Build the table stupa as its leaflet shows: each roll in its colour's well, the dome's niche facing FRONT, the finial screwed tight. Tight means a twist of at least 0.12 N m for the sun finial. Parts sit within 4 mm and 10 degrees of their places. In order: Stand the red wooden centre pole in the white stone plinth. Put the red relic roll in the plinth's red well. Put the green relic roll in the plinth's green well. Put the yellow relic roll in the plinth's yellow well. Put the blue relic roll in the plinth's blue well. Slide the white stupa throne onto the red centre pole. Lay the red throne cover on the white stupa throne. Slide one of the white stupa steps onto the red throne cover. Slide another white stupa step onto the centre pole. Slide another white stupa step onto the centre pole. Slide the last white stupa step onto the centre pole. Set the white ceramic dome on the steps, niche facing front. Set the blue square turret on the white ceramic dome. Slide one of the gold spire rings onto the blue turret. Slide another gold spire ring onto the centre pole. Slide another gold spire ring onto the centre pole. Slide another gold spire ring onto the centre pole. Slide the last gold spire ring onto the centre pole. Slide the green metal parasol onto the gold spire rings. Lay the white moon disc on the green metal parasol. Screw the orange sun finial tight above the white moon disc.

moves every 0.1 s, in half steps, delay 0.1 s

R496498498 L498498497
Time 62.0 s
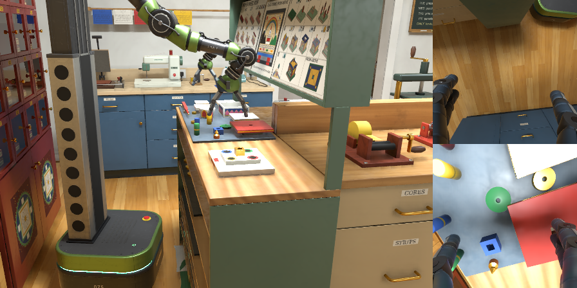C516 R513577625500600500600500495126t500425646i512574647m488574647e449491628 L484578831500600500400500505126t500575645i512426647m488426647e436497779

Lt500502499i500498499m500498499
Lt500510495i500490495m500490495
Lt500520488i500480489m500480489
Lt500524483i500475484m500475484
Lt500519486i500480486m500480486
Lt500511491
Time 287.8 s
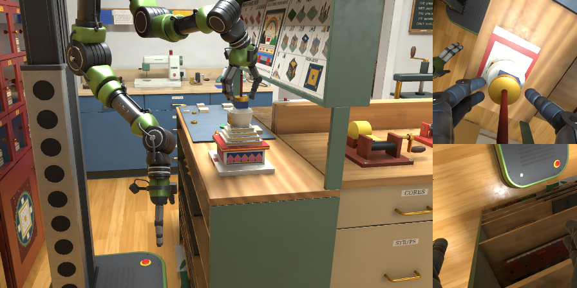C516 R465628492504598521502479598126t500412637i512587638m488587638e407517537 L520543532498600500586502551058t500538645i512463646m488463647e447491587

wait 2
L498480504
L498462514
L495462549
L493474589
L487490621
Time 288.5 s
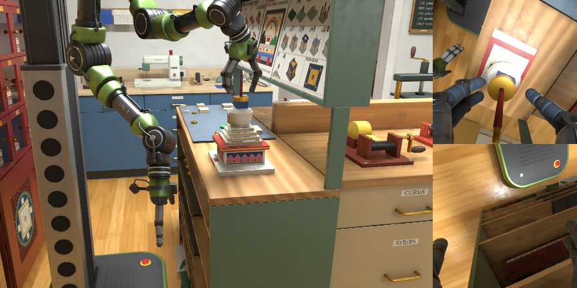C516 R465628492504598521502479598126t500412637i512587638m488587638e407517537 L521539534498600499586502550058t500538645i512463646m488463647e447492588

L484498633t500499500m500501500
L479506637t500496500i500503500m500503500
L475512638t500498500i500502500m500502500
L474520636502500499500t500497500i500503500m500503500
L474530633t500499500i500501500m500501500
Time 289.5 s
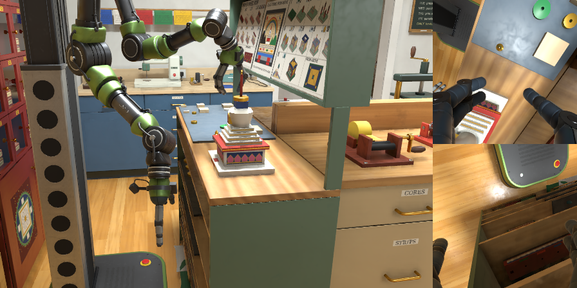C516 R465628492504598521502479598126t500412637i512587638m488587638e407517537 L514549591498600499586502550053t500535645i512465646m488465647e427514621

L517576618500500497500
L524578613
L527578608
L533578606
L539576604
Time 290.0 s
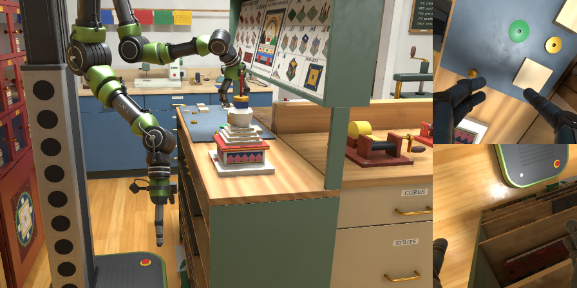C516 R465628492504598521502479598126t500412637i512587638m488587638e407517537 L519564612499600499586501550053t500535645i512465646m488465647e422516629

L546576606
L546576606
L544570600
L538562589
L532548568502500496500
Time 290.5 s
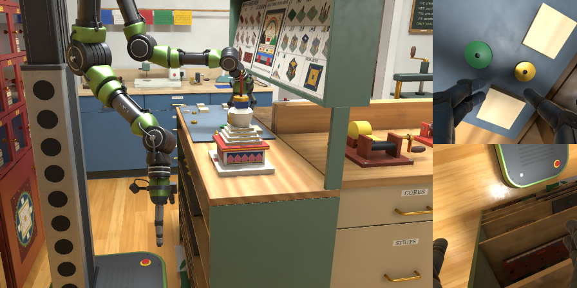C516 R465628492504598521502479598126t500412637i512587638m488587638e407517537 L528580634499600499586502550053t500535645i512465646m488465647e428514633

L524536547
L514522527
hold
hold
hold
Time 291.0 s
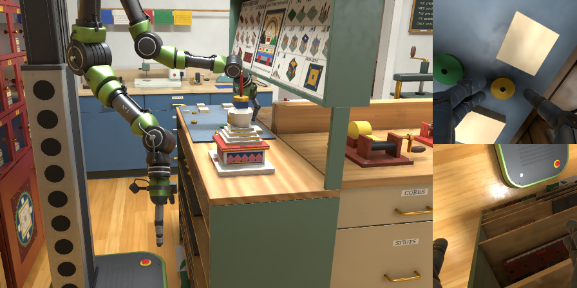C516 R465628492504598521502479598126t500412637i512587638m488587638e407517537 L534588644500600500586500550053t500535645i512465646m488465647e434513635

hold
hold
hold
L499498498
L500498497
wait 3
L498510497
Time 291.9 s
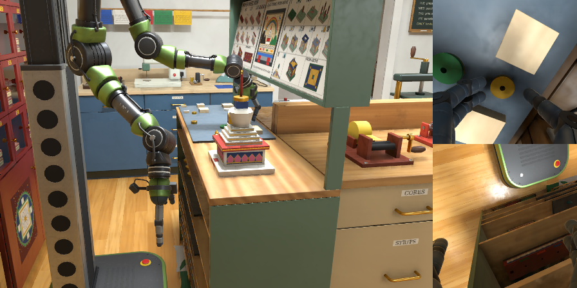C516 R465628492504598521502479598126t500412637i512587638m488587638e407517537 L534588644500600500586500550053t500535645i512465646m488465647e434512635

L498518494498498501500
L497522492
L499518496t500496500i500504500m500504500
L499512498t500495500i500505500m500505500
L498508501t500495500m500505500
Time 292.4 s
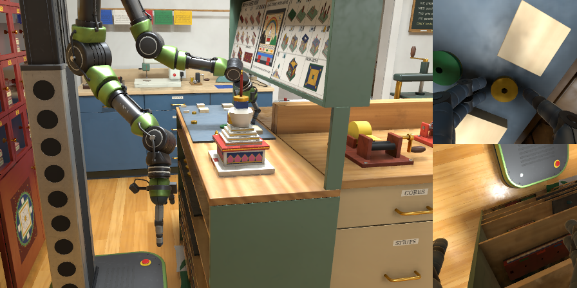C516 R465628492504598521502479598126t500412637i512587638m488587638e407517537 L534591643500600499586501551052t500535645i512466646m488466647e436512635

Lt500495500i500505500m500505500
Lt500495500i500505500m500505500
Lt500495500i500505500m500505500
Lt500495500i500505500m500505500
Lt500495500i500505500m500505500
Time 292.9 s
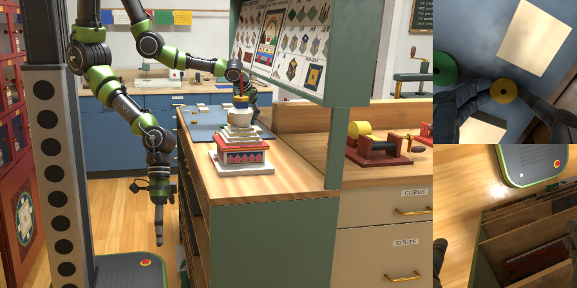C516 R465628492504598521502479598126t500412637i512587638m488587638e407517537 L534592643500600499586500551038t500528645i512473646m488473647e436512635

L497502500t500499500i500499500m500505500
Lt500498500i500501500m500501500
Lt500495498i500504499m500503499
Lt500491497i500507498m500506498
Lt500490497
Lt500496499i500503499m500503499
Lt500501501i500499501m500500501
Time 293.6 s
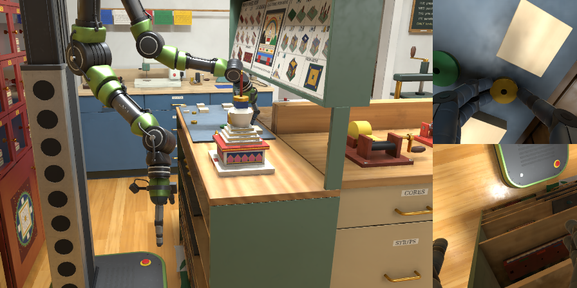C516 R465628492504598521502479598126t500412637i512587638m488587638e407517537 L534592643500600499586500551033t500525645i512475646m488475646e436512635

Lt500503501i500498501m500498501
Lt500504500i500497500m500497500
Lt500505500i500496500m500495500
Lt500509500i500491500m500490500
Lt500510500i500490500m500489500
Lt500509500i500490500m500490500
Lt500506500i500493500m500493500
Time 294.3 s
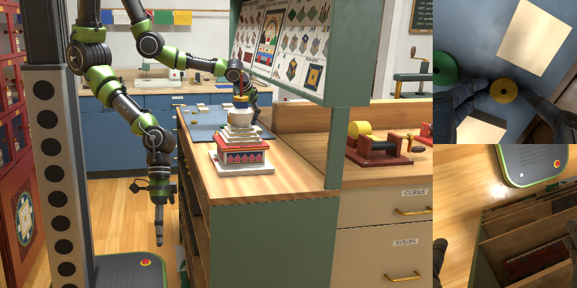C516 R465628492504598521502479598126t500412637i512587638m488587638e407517537 L534592643500600499586500551048t500534645i512468647m488468647e436512635

Lt500504500i500495500m500495500
Lt500499500i500501500m500501500
L497502500t500493500i500505500m500505500
L497504500t500489499i500509499m500509499
hold
Lt500491498i500508499m500508499
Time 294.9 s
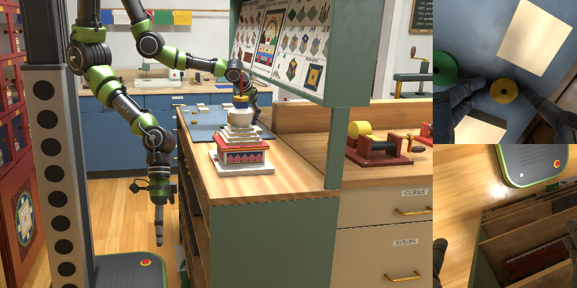C516 R465628492504598521502479598126t500412637i512587638m488587638e407517537 L534592643500600499586500551051t500534645i512466646m488466646e436512635

Lt500493499i500507500m500507500
Lt500493499i500506500m500506500
Lt500495500i500506500m500506500
Lt500495499i500506499m500505499
Lt500495499i500507499m500505499
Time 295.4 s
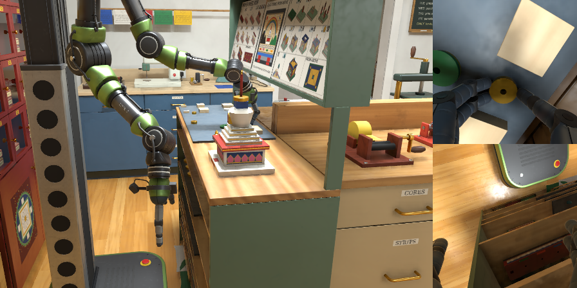C516 R465628492504598521502479598126t500412637i512587638m488587638e407517537 L534592643500600499586501551034t500525644i512473646m488475646e436512635

Lm500505499
Lt500495499
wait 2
L494484495
L488466484
L478444459
L464428434
L454420414
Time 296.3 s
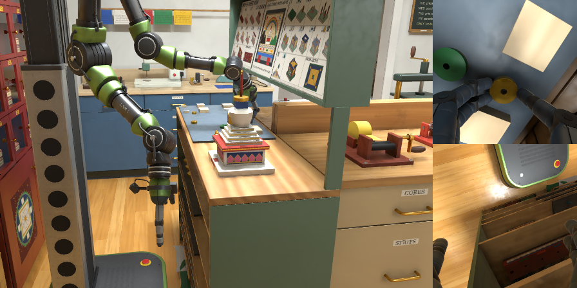C516 R466628492504598521502479598126t500412637i512587638m488587638e407517537 L533590641500600499586501551033t500525644i512474646m488475646e433513634

L453416405
L453416400
L455416398
L458420399
L465420398
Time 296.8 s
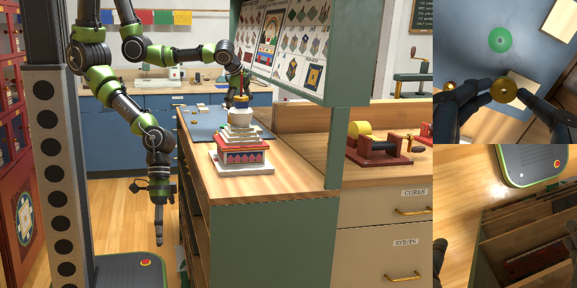C516 R465628492504598521502479598126t500412637i512587638m488587638e407517537 L523571621500600500586500551033t500525644i512474646m488476646e423516631

L474422394
L483420389
L494422386
L502420388
L512422387
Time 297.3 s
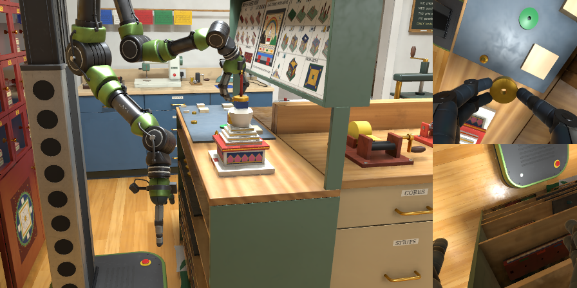C516 R465628492504598521502479598126t500412637i512587638m488587638e407517537 L518557601500600500586500551033t500525644i512474646m488476646e425515625

L519420390500502500500
L520420389
L516418387
L511418386
L505418388
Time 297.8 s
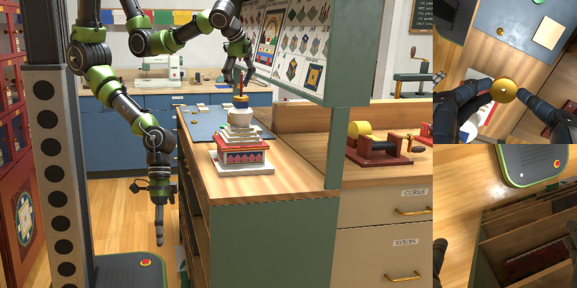C516 R465628492504598521502479598126t500412637i512587638m488587638e407517537 L521539575500600500586500550033t500525644i512474646m488476646e437508612

L499416387
L496412390t500493499i500506499m500504500
L492414388
L492420390
L490444399
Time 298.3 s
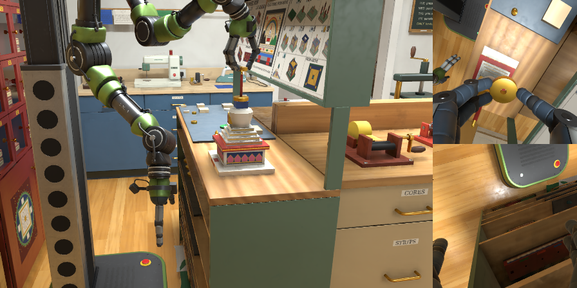C516 R465628492504598521502479598126t500412637i512587638m488587638e407517537 L522523553500600500586500550033t500525644i512474646m488475646e446497596

L493472412
L493504438
L493522465
L495522486i500508498m500506498
hold
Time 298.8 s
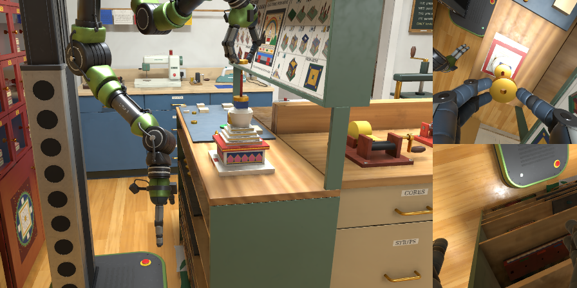C516 R465628492504598521502479598126t500412637i512587638m488587638e407517537 L520516534500600500586500550033t500524645i512474646m488475646e449488585

hold
hold
hold
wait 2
L496498505
hold
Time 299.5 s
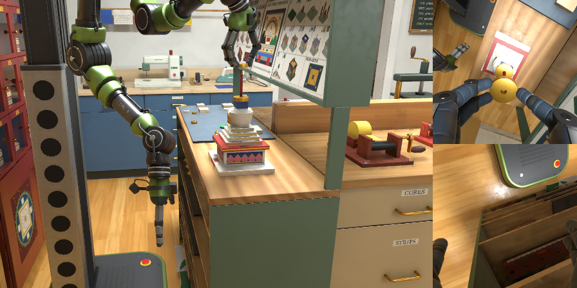C516 R465628492504598521502479598126t500412637i512587638m488587638e407517537 L520519533500600500586500550032t500525645i512474646m488476646e448489585

Lt500493498i500507499m500504500
hold
hold
hold
L499500496500500503500
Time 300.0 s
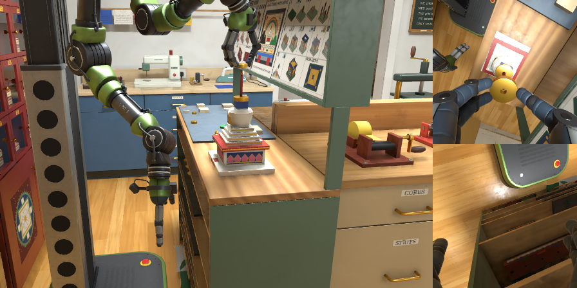C516 R465628492504598521502479598126t500412637i512587638m488587638e407517537 L520519534500600500586500550033t500524645i512474647m488475647e448489585

L501502492
L502510493498500504500
L502516499
L501524502
L500528503
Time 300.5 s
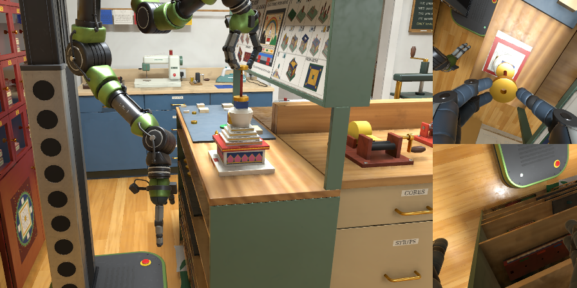C516 R465628492504598521502479598126t500412637i512587638m488587638e407517537 L521520532498600499586502550033t500524645i512474647m488475647e449488585

L500538503
L498548504
L498562504
L500570503
L500564503
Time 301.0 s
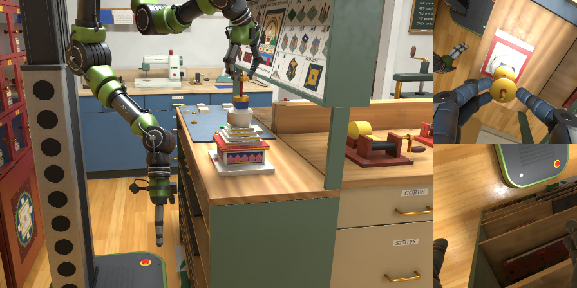C516 R465628492504598521502479598126t500412637i512587638m488587638e407517537 L521529532498600499586502550033t500524645i512474647m488475647e448489586

L500552503m500506498
L498532504
L498518504t500495499i500506499m500504499
Lt500498500i500502500m500501500
Lt500501500i500499500m500499500
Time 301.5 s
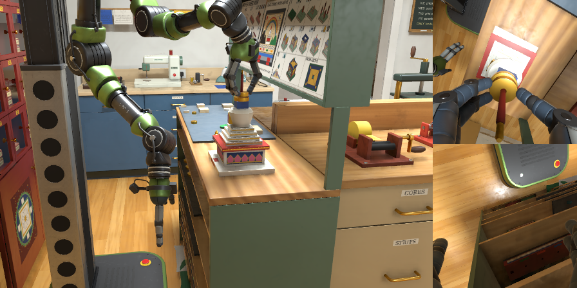C516 R465628492504598521502479598126t500412637i512587638m488587638e407517537 L521540533498600499586502550033t500524645i512474647m488475647e448491587

Lt500502500i500498500m500498500
L498498501t500503500i500497500m500497500
Lt500504500i500496500m500496500
Lt500508500i500492499m500491499
Li500495500m500493500
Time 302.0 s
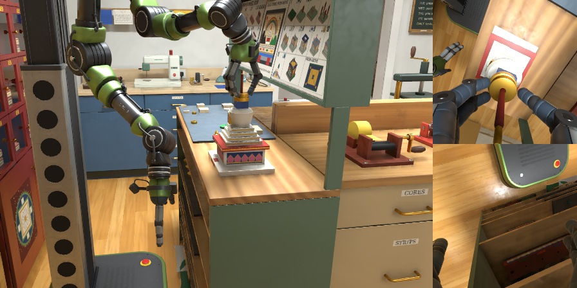C516 R465628492504598521502479598126t500412637i512587638m488587638e407517537 L522540533498600499586502550039t500527645i512470647m488472647e448491587

Lt500506501
Lm500499500
hold
hold
L496478505
L493462513500498500500
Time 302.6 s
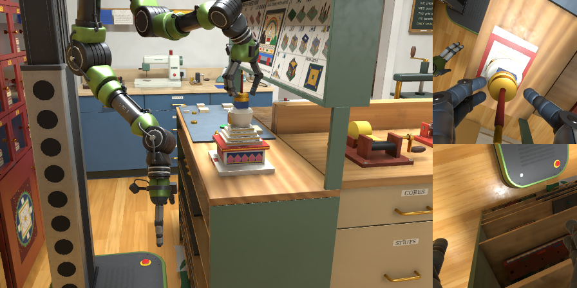C516 R465628492504598521502479598126t500412637i512587638m488587638e407517537 L522540533498600499586502550053t500536646i512465647m488466647e448491587

L484462545496494498500
L474480581492488496500t500499500i500501500
L467498611481474495500
L464506624471462492500t500498500m500501500
L467508618464450490500t500499500
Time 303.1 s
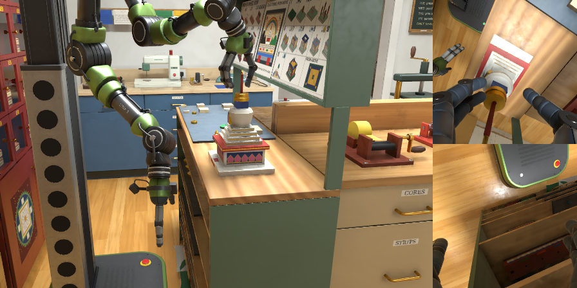C516 R465628492504598521502479598126t500412637i512587638m488587638e407517537 L518535545501600492581504558052t500535646i512466647m488466647e443499595

L469508604461446489500
L474508591460444488500
L477508578460444488500i500501500m500501500
L478510573460444488500
L479510571461444489500
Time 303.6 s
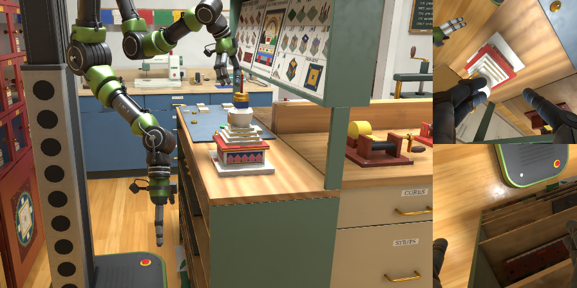C516 R465628492504598521502479598126t500412637i512587638m488587638e407517537 L514537565517593467554519582051t500534646i512466647m488467647e430512615

L479512571461442489500
L479510571461442489500t500498500i500502500m500501500
L479510571463442488500t500499500
L481510570463442488500
L482512569463442488500
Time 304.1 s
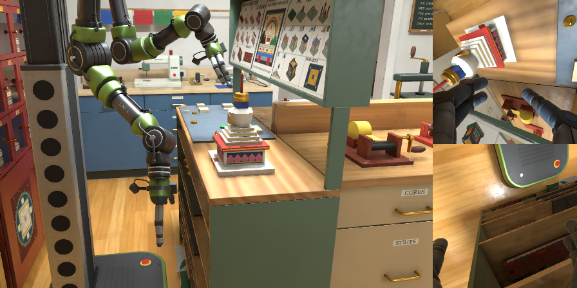C516 R465628492504598521502479598126t500412637i512587638m488587638e407517537 L511539580541579455520541589048t500533646i512468647m488468647e415517628

L481514567463442488500t500499500m500501500
L482514569463442488500
L484514568463440488500
L486514567463440488500
L486514567463440488500m500501500
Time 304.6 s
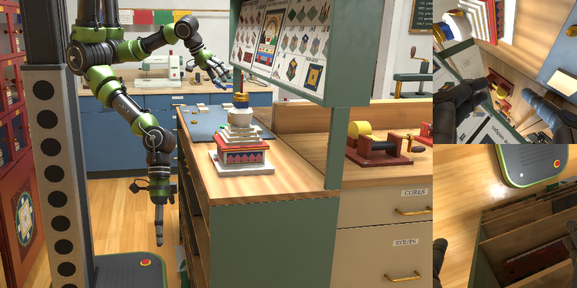C516 R465628492504598521502479598126t500412637i512587638m488587638e407517537 L509542593564564457491561579047t500533646i512468647m488468647e399518637

L484514565464440490500
L486516564464440490500
L487516563464440490500
L487518563464440490500
L489520561464440490500
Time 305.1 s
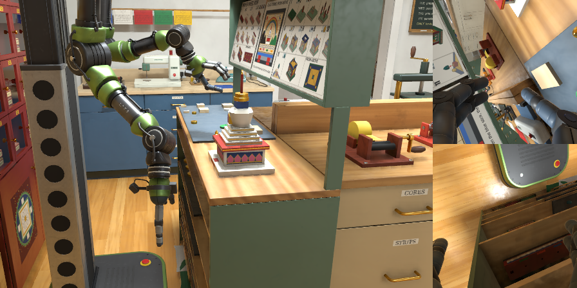C516 R465628492504598521502479598126t500412637i512587638m488587638e407517537 L507545608585548477466582546047t500532646i512468647m488469647e386517641

L491520560464440490500
L491522560463440488500
L493520560465440487500
L493522560464440490500
L497522558464440490500
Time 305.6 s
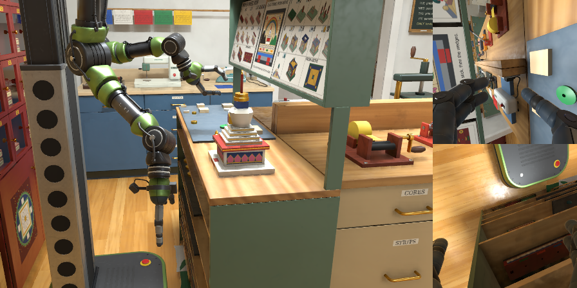C516 R465628492504598521502479598126t500412637i512587638m488587638e407517537 L505549621592539502461591510047t500532646i512468647m488469647e378515642

L497520558464440490500
L498518557466444488500
L499512541475460491500
hold
hold
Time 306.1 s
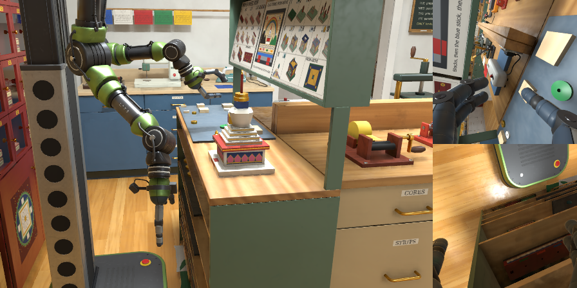C516 R465628492504598521502479598126t500412637i512587638m488587638e407517537 L505553633588537529471592473047t500532646i512468647m488469647e377515641

hold
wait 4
L502500499
hold
hold
hold
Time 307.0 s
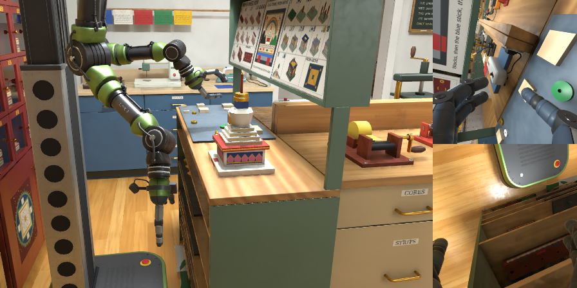C516 R465628492504598521502479598126t500412637i512587638m488587638e407517537 L506553634588537531472591471047t500532646i512468647m488469647e378515641

L497504520488480497500
L498510540475462494500
L497514555466448491500
L499516558463442488500
L501516560463442488500
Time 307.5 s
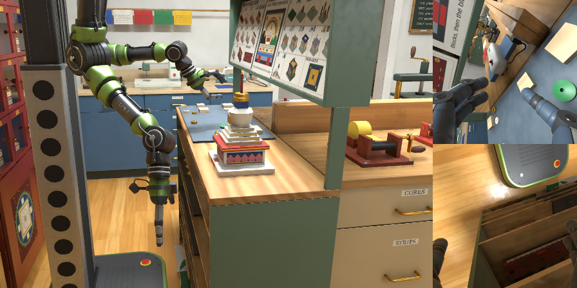C516 R465628492504598521502479598126t500412637i512587638m488587638e407517537 L506554639582539542481588457047t500532646i512468647m488469647e378515640

L503516560463442488500
L502514562461442489500
L502514562460442488500
L502512562462442486500
L502512562462442486500
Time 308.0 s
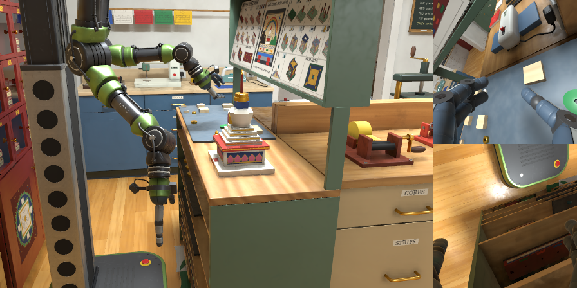C516 R465628492504598521502479598126t500412637i512587638m488587638e407517537 L506559654561549562515570430047t500532646i512468647m488469647e383516637

L502510562462442486500
L500510563460442488500
L502510564462444486500
L502510564461444485500
L502510564461444485500
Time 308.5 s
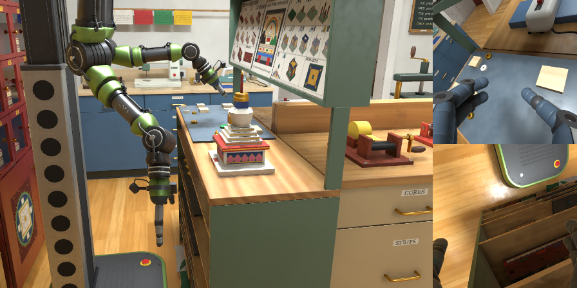C516 R465628492504598521502479598126t500412637i512587638m488587638e407517537 L506561667539563567551546428047t500532646i512468647m488469647e389518634

L502508564461444485500
L502508564459444483500
L502510564459444483500
L504510565461446482500
L503510566461446482500
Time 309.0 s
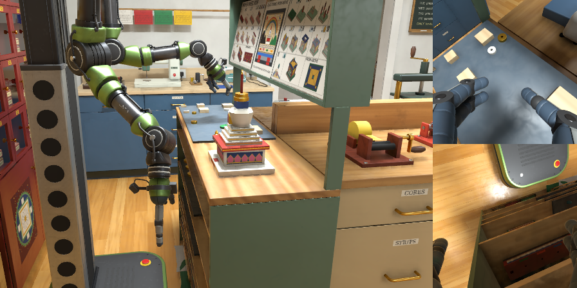C516 R465628492504598521502479598126t500412637i512587638m488587638e407517537 L507564679522577560579522443047t500532646i512468647m488469647e397518634

L503508566460446480500
L500508568460446480500
L500506568459446479500
L500506568460448478500
L499506571460448478500
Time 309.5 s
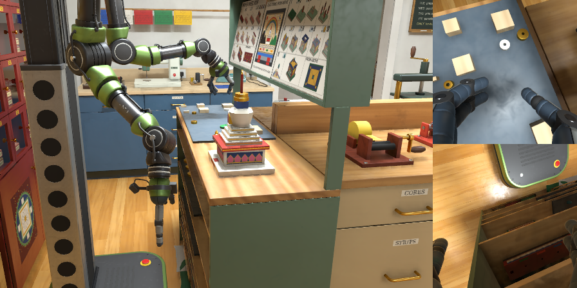C516 R465628492504598521502479598126t500412637i512587638m488587638e407517537 L508567694513592538598495479047t500532646i512468647m488469647e406518637

L499510574460448478500
L499512587459448476500
L500514598461450475500
L502514607467458477500
L500516606475466484500
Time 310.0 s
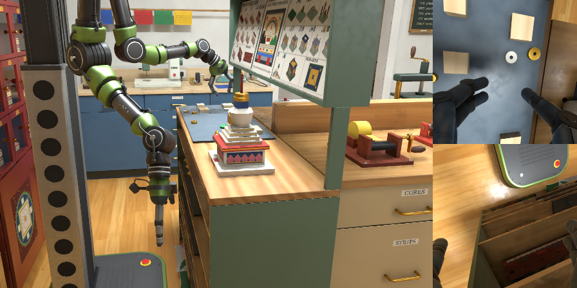C516 R465628492504598521502479598126t500412637i512587638m488587638e407517537 L509569711518597515596479520047t500532646i512468647m488469647e413517644

L500512588484478489500
L500510566
L501504537
hold
hold
